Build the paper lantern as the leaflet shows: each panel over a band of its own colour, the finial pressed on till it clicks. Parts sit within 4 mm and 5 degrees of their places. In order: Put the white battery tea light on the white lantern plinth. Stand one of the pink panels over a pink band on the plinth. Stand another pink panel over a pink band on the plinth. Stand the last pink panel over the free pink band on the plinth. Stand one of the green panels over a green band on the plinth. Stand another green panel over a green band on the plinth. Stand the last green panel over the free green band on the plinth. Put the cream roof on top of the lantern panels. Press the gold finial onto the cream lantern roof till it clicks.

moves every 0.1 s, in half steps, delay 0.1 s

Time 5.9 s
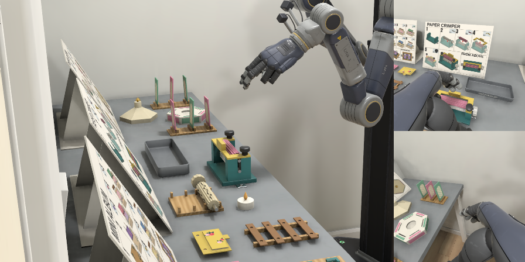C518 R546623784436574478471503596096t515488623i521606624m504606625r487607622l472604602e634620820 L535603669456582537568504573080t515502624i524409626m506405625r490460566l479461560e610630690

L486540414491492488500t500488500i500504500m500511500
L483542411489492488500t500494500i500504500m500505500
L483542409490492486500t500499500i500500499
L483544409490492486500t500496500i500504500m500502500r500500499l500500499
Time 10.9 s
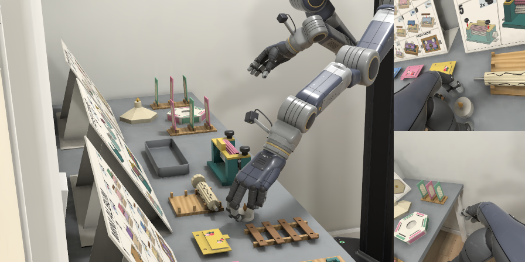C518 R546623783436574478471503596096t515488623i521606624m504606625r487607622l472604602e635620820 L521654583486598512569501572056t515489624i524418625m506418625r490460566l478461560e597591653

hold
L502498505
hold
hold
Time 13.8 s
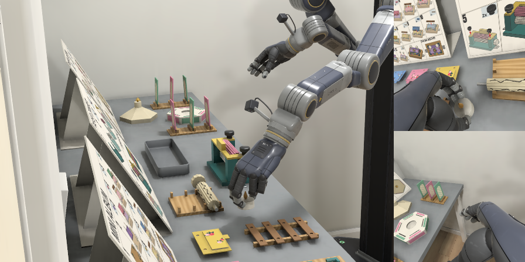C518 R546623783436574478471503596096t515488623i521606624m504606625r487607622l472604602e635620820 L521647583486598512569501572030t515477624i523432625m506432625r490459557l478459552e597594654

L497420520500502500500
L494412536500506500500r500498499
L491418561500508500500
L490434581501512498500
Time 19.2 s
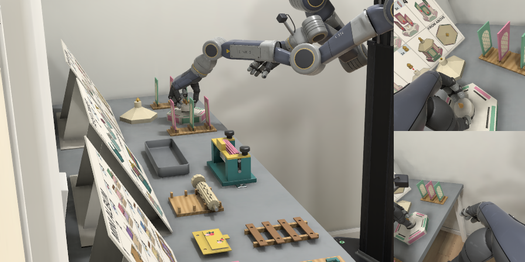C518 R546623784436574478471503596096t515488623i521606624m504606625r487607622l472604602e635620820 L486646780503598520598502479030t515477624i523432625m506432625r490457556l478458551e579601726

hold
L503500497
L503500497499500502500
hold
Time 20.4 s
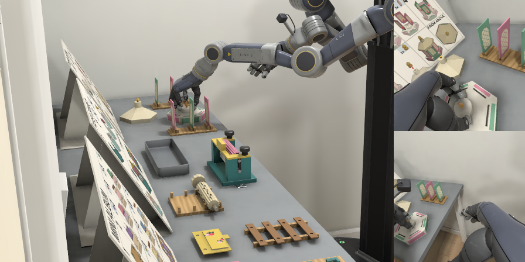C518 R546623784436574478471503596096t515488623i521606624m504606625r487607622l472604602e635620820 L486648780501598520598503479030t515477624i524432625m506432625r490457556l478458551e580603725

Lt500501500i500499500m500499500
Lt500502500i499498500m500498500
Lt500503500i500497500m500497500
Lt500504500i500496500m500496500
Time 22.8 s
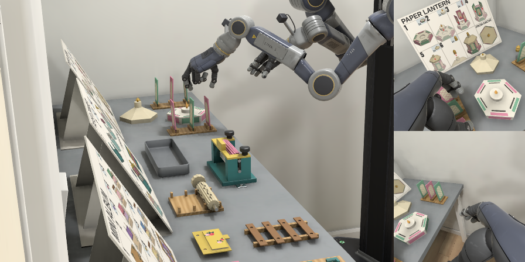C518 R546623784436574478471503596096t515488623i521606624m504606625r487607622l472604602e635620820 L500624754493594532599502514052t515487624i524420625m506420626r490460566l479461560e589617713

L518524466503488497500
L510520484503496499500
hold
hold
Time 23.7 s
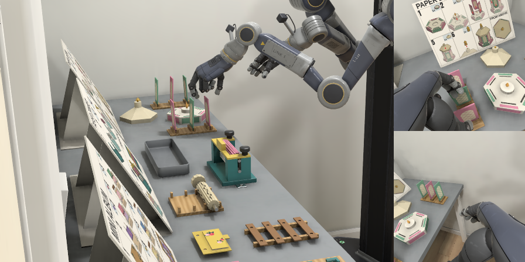C518 R546623784436574478471503596096t515488623i521606624m504606625r487607622l472604602e635620820 L503629748492594534597500522048t515485624i524422625m506422626r490460566l479461560e595623710

L499526502t500489500i500512500m500513500
L500530500t500491500i500505500m500506500
L502528501t500497500i500505500m500505500
L503516499t500496500
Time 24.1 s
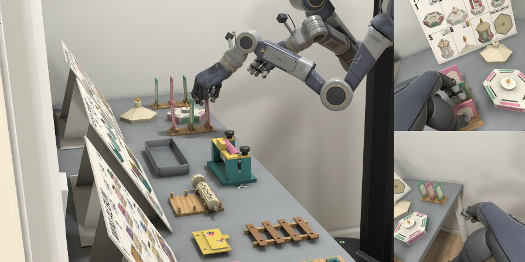C518 R546623784436574478471503596096t515488623i521606624m504606625r487607622l472604602e635620820 L503635748492594534597500523021t515471625i524435625m506436626r490460566l479461560e597624710

Lt500497499m500503499
Lt500498500m500500499
hold
L502500501
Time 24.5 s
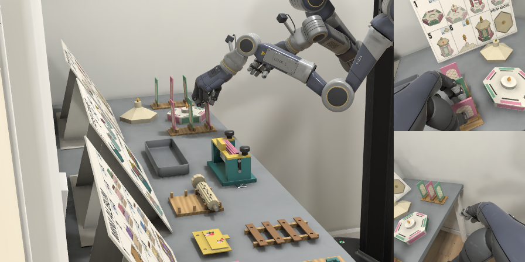C518 R546623784436574478471503596096t515488623i521606624m504606625r487607622l472604602e635620820 L503637748492594534597500523016t515469624i524437625m506438625r490460566l479461560e598625710

Lt500496500i500504500m500504500
Lt500495500i500505500
Lt500495500i500505500m500504500
Lt500495500i500505500m500504500
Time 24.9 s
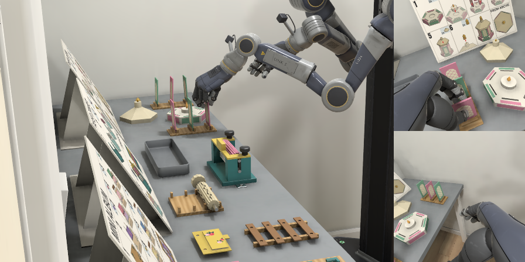C518 R546623784436574478471503596096t515488623i521606624m504606625r487607622l472604602e635620820 L503637748492594534597500523009t515465625i524441626m506441625r490460566l479461560e598625710

Lt500495500i500505500m500504500
Lt500495500i500506500m500504500
Lt500495500i500505500m500504500
L503494499t500500499i500501499m500505500
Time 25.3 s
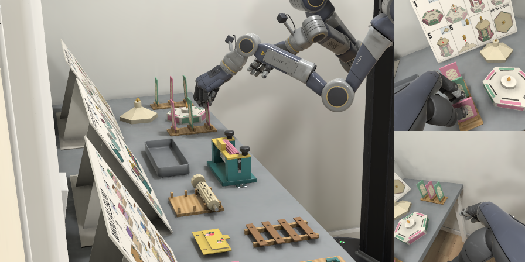C518 R546623784436574478471503596096t515488623i521606624m504606625r487607622l472604602e635620820 L503637748492594534597500523001t515461625i524446626m506445625r490460566l479461560e598625710

L503488499t500494498i499503498m500501499
L502478501t501489496i498505498m500501498r500500497l500500498
L502472501i499504499
L502472501t501491498m500502499l501500497
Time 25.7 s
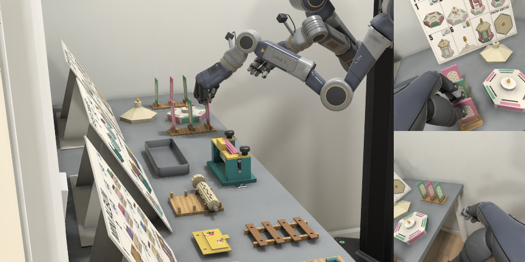C518 R546623784436574478471503596096t515488623i521606624m504606625r487607622l472604602e635620820 L503634748492594534597500523000t515460624i524447626m506445625r490460564l479461559e597624710

L502478501i499505498m500504498r500500497
L502486501l500500498
Lt501492497r500500497l500500498
hold
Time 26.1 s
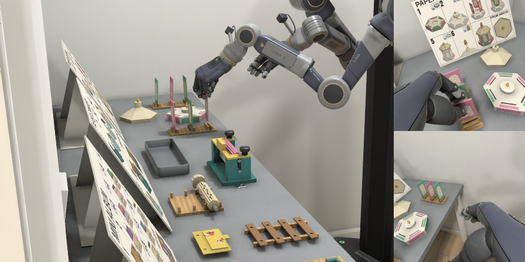C518 R546623784436574478471503596096t515488623i521606624m504606625r487607622l472604602e635620820 L503630748492594534597500523000t515460625i524447626m507445625r491460561l479461556e595623711

Lr499499498l500499498
L501498503498502499500
L497496514497506501500
L494492528499514502500i499504499r500499499l500499498
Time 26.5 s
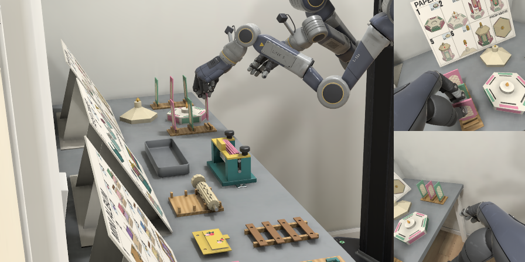C518 R546623784436574478471503596096t515488623i521606624m504606625r487607622l472604602e635620820 L502630749493594534598500522000t515460625i524447626m507445625r490459559l479460554e595623711

L495490545500522500500
L492488559500526500500
L489488566500530500500
L489490566499532502500
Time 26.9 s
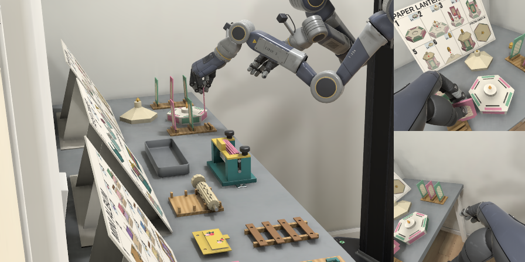C518 R546623784436574478471503596096t515488623i521606624m504606625r487607622l472604602e635620820 L500628760498594534600500505000t515460625i524447626m507445625r490459558l478459552e591619713

L490496564499530502500
L488502557500526500500
L492508540500520500500
L497512520501510503500
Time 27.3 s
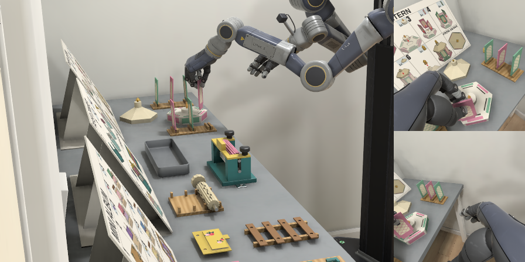C518 R546623784436574478471503596096t515488623i521606624m504606625r487607622l472604602e635620820 L498628773506594533598500483000t515460625i524447626m507445625r490459558l478459552e584612717

L501510509501504503500
L502506505500504500500
L501502503500502500500
L502500501
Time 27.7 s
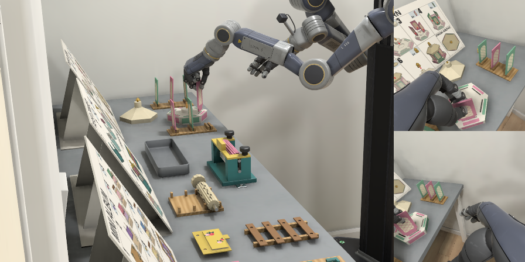C518 R546623784436574478471503596096t515488623i521606624m504606625r487607622l472604602e635620820 L497630776507594533598500478000t515460625i524447626m507445625r490459558l478459552e584611718

hold
hold
Lt502492497r500499499
L503500499502500501500
L503502499504502501500
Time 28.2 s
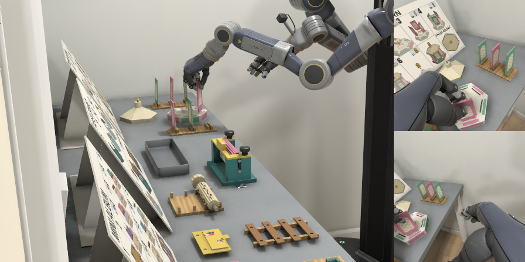C518 R546623784436574478471503596096t515488623i521606624m504606625r487607622l472604602e635620820 L497630776507594533598501478000t515460624i524447626m507445625r490458557l478459552e584611718

L503502499505502504500
L503500499
L505500498504500501500
L505500498504500501500
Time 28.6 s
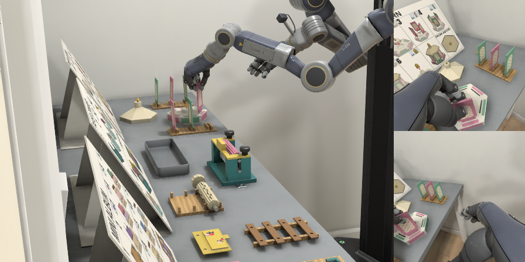C518 R546623784436574478471503596096t515488623i521606624m504606625r487607622l472604602e635620820 L497631776505593536597503478000t515460624i524447626m507445625r490458557l478459552e585612718

L503504499
L503506499
L503506499
L501506498
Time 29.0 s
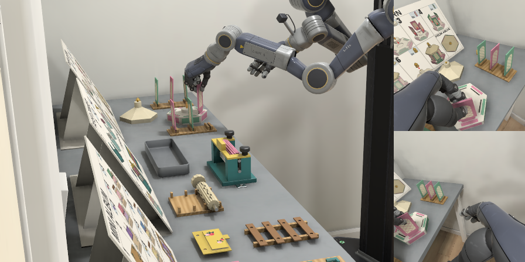C518 R546623784436574478471503596096t515488623i521606624m504606625r487607622l472604602e635620820 L498632776505593537597504478000t516460624i524447626m507445625r490458557l478459552e586613717

L501508498
L503510499
L503498499
hold
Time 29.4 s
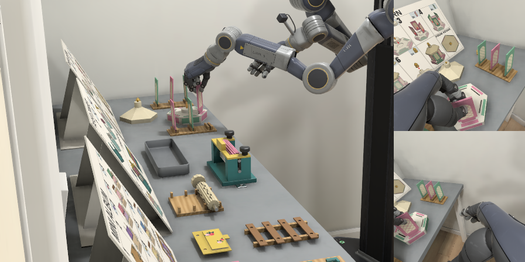C518 R546623784436574478471503596096t515488623i521606624m504606625r487607622l472604602e635620820 L497633776505593537597504478000t516460624i524447626m507445625r490458557l478459552e586614717

hold
hold
hold
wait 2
L503494499
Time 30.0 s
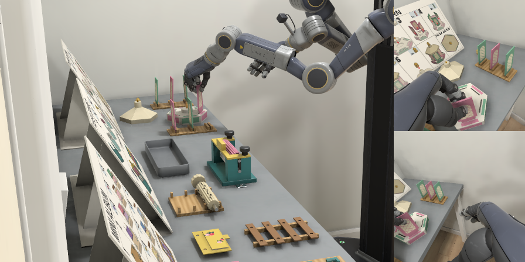C518 R546623784436574478471503596096t515488623i521606624m504606625r487607622l472604602e635620820 L497632775505593537597504478000t516460624i524447626m507445625r490458557l478459552e586613717

L503494499501502503500
L503496499502506505500
L504502499502506505500
L504504499
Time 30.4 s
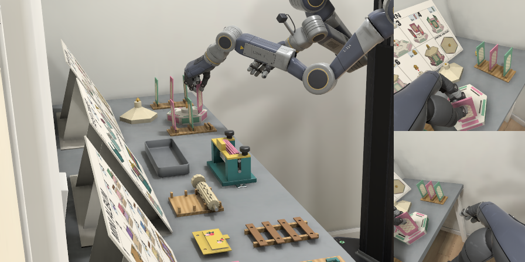C518 R546623784436574478471503596096t515488623i521606624m504606625r487607622l472604602e635620820 L497632776504593537597506475000t516460624i524447626m507445625r490458557l478459552e586614717

L503506499t500493498
L502508501
L504508501
L504508499
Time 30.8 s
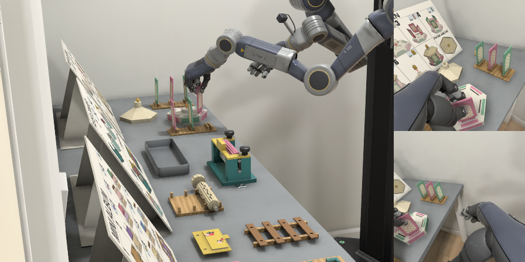C518 R546623784436574478471503596096t515488623i521606624m504606625r487607622l472604602e635620820 L497634776504592538596507474000t516460624i524447626m507445625r490458557l478459552e587615717

L503506499
L503506499
L502504501
L502502501
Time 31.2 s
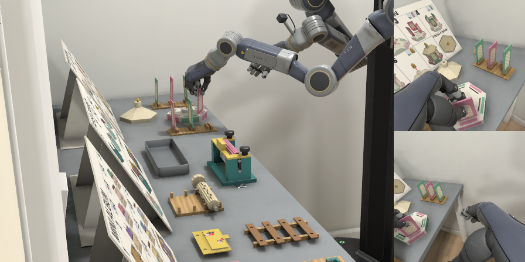C518 R546623784436574478471503596096t515488623i521606624m504606625r487607622l472604602e635620820 L498635776504592538596507475000t516460624i524447626m507445625r490458557l478459552e587615717

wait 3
Ri501500500r500494501l500499500
Ri502500500m501500500r500467498l502482507
Rm502500500r502438474l505451500
Ri502500500r502445453l507438474
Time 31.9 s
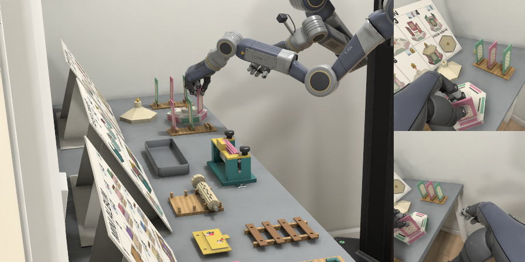C518 R546623784436574478471503596096t515488623i522605624m504606625r487596623l472600604e635620820 L498635776504592538596507475000t516460624i524447626m507445625r490458557l478459552e588615717

Rr503469452l505456455
Rl503484459
Rr500499491l500499480
Rr500500498
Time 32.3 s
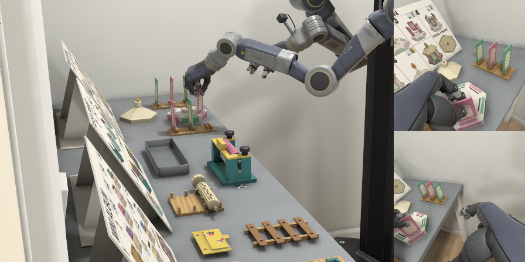C518 R546623784436574478471503596096t515488623i524605624m506606625r490539572l478538567e635620820 L498635776504592538596507475000t516460624i524447626m507445625r490458557l478459552e588615717

Rt500507501i500490501m500492500r500501496l500501498 Lt500496499i499503499m500502499
Rt500512501i500485501m500488500 Lt500499500i500501500m500501500
Rt500513501i500487500m500488500 Lt500501500i500499500m500499500
Rt500513500i500489500m500488500 Lt500502500i500497500m500497500
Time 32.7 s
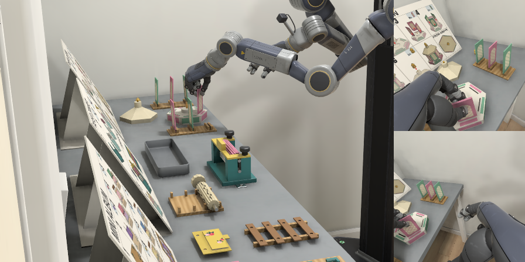C518 R546623784436574478471503596088t515494624i524596626m506599625r490540567l478539560e635620820 L498635776504592538596507475000t516461625i524446626m507445625r490458557l478459552e588615717

Rt500513500i500488500m500488500 Lt500504500i500494501m500496500
Rt500513500i500487500m500488500 Lt500507500i500489500m500493500r500501502l500500501
Rt500512500i500488500m501488500 Li500493499m500495500r500501504l500500503
Rt500511500i500488500m501488500 Lt499504500i499497499l500501503
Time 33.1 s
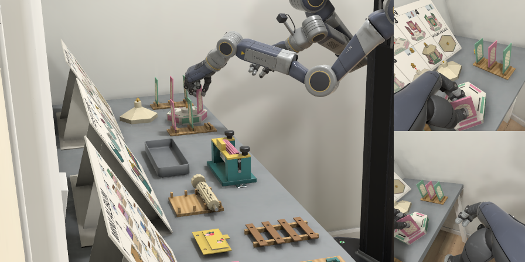C518 R546623784436574478471503596057t515510624i524580625m506584625r490540567l478539560e635620820 L498636776504593538596507474010t516465625i524440627m507441625r490458558l478459552e588615717

Rt500510500i500488500m500488500 Ll501503504
Rt500509500i500489500m500488500 Lr500500502l501502503
Rt500510500i500494500m500492500 Lr500500502l501501503
Rt500508500i500497500m500495500 Lr500500502
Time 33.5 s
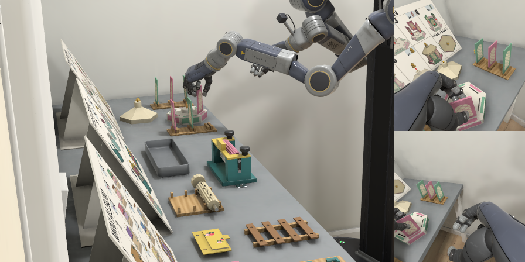C518 R546623784436574478471503596029t515523624i524566626m506569626r490540567l478539560e635620820 L498636776504593538596507474016t515469625i523437626m507438625r490459562l479461556e588615717

Rt500504500m500496500 Lr500500502l500500502
Ri500498500m500499500 Lr500500502
Rt500505499i499496499m500496499r500500498l501500499
Rt500501500i499500500m500499500r500500499l501500500 Lr500501501
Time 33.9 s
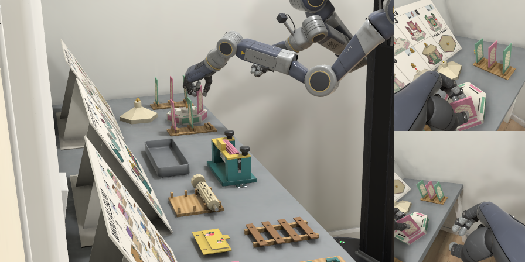C518 R546623784436574478471503596018t515530625i524562626m506563626r490540567l478539560e635620820 L498636776504592538596507475016t515469625i523437626m507438625r490459564l479461559e588615717

Ri500501500 Lr500501501
hold
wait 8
L500498500
L497494501
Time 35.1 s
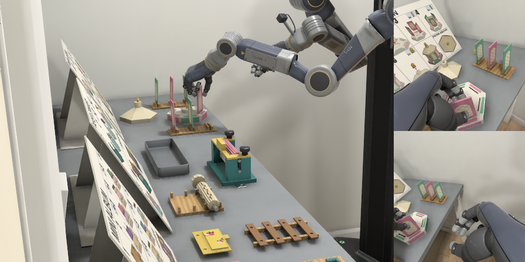C518 R546623784436574478471503596016t515531624i524562625m506562625r490540566l479539560e635620820 L498636776504593538596507475016t515469625i523437626m507438625r490460566l479461559e588615717

L495488502
L499484502
L503476499
L503462499
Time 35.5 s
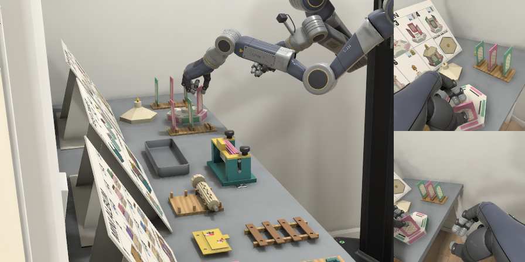C518 R546623784436574478471503596016t515531624i524562625m506562625r490540566l479539560e635620820 L497633776504592538596507474016t515469625i523437626m507438625r490460566l479461559e586614717

L506450489
L517442476499502504500
L528444457496504505500
L540454436495504507500
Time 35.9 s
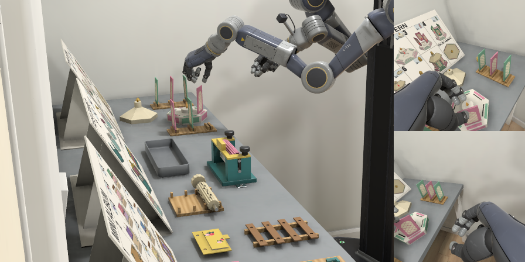C518 R546623784436574478471503596016t515531624i524562625m506562625r490540566l479539560e635620820 L499622773502593537596508474016t515469625i523437626m507438625r490460566l479461559e585613716

R494500500 L549468422495504509500
R473502503503496499500 L555480418494506511500
R447504511508492496500 L554486415492506510500
R426506518510488495500 L554488413492506510500
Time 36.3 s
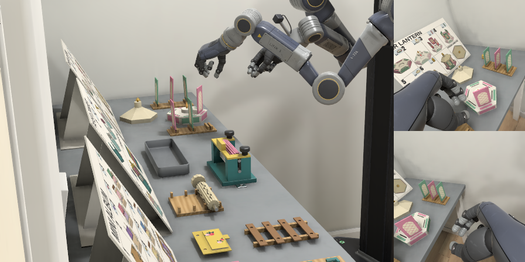C518 R542623784437575478469502595016t515531624i524562625m506562625r490540566l479539560e634621818 L509615755496594533594515470016t515469625i523437626m507438625r490460566l479461559e591619709

R418506522513482494500 L552490412492508510500
R423502526518478491500 L552490412493506508500
R433498527520474490500 L554490415495506509500
R446496527521472488500 L554492413494506511500
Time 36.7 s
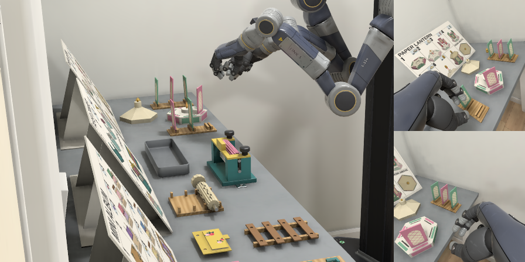C518 R524625789445581478455494589016t515531624i524562625m506562625r490540566l479539560e624630807 L520613736489595528592520466016t515469625i523437626m507438625r490460566l479461559e599625701

R456492527521472488500 L554492413492506510500
R460492524520474490500 L554492413493506508500
R462494525520474490500 L555492411493508508500
R461494526520474490500 L553490411492508510500
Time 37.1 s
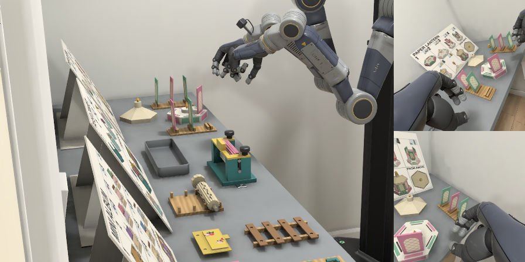C518 R514624795457588481437486576016t515531624i524562625m506562625r490540566l479539560e611635802 L531611716483596524588526461016t515469625i523437626m507438625r490460566l479461559e608630696

R461494526520472490500 L555490411494506511500
R461494526521472488500 L556490414494506511500
R461494526523474489500 L555490416493506508500
R463496525522474491500 L552490419493506508500
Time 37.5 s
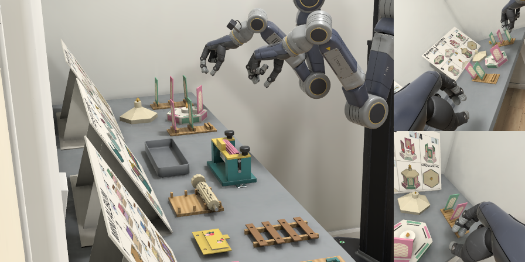C518 R505623801468594488421481558016t515531624i524562625m506562625r490540566l479539560e597638800 L543609697475595520584531455016t515469625i523437626m507438625r490460566l479461559e614631692

R463496525520472490500 L545490427495506509500
R461494526520472490500 L535492442495504507500
R459494526520474490500 L522496463
R459494526521474488500 L509498486
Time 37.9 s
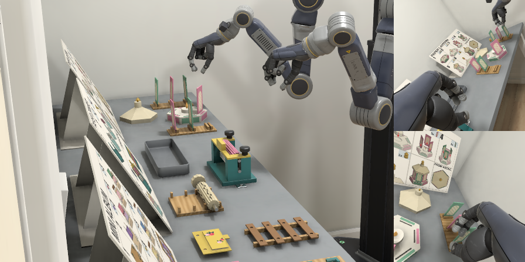C518 R497623807478597498409480536016t515531624i524562625m506562625r490540566l479539560e583638801 L552607682470594517581534452016t515469625i523437626m507438625r490460566l479461559e616631687

R462496525521474488500 L503498497500500500500
R465496526520474490500 L502498501
R466496524520472490500
R464496523520472490500
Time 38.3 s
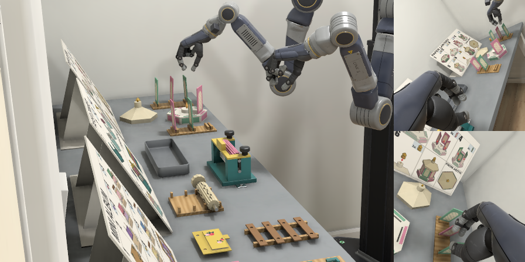C518 R488622813486599510402485514016t515531624i524562625m506562625r490540566l479539560e570635804 L552607681470594517580534451016t515469625i523437626m507438625r490460566l479461559e616631686

R462496523520474490500
R462496523520474490500 L502500501
R464500523520474490500
R466510524520474490500
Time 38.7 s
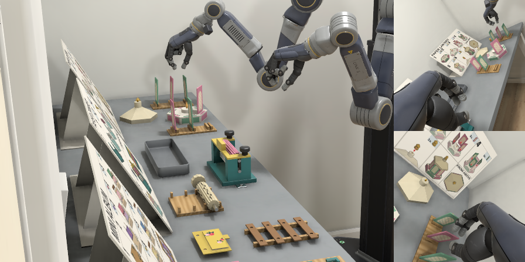C518 R479622819491597523401493491016t515531624i524562625m506562625r490540566l479539560e560631808 L552607681471594517581534452016t515469625i523437626m507438625r490460566l479461559e616631686

R470522519515478493500
R481534510510486497500
R492532504504494499500
R500516500
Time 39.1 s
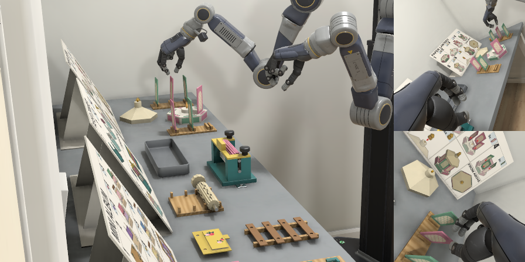C518 R473628823492595532403500477016t515531624i524562625m506562625r490540566l479539560e557630811 L552607681471594517581534451016t515469625i523437626m507438625r490460566l479461559e616631686

R503502499500500500500
R503498499
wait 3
R504496499
hold
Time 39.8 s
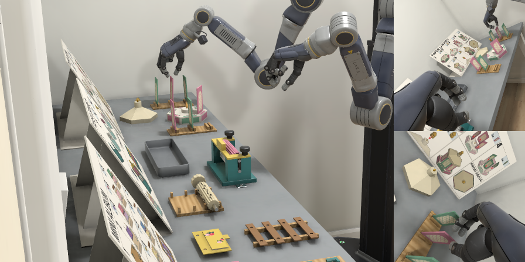C518 R473629823492594532403500476016t515531624i524562625m506562625r490540566l479539560e558630810 L552607681471594517581534451016t515469625i523437626m507438625r490460566l479461559e616631686

R504498501
hold
hold
R500514500
R497528501502500501500
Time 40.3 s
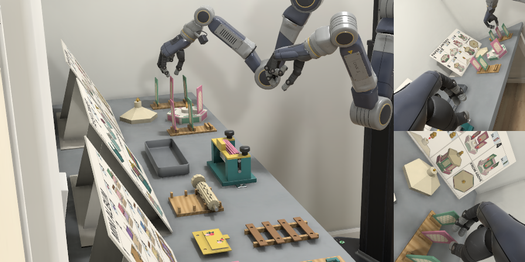C518 R473629823492594532403500477016t515531624i524562625m506562625r490540566l479539560e558630810 L552607681471594517581534451016t515469625i523437626m507438625r490460566l479461559e616631686

R500532500
R503528499
R502516501
R502504501
